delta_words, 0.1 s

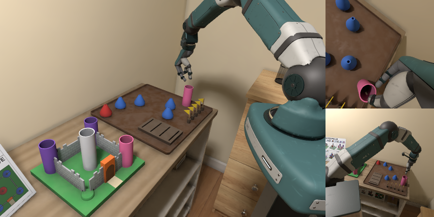R 155 411 1004, 42 82 -39, -58 57 58, 10, tips 16 29 124, 15 65 126, 6 43 74. Base. Camera 557, 4 51 86, 100 -9 0

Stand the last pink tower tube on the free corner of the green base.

R left 4 down 11 away 3 tipnear 2 ccw 7 tipright 1 open 1t500499499i500500500m500500500 B500500500
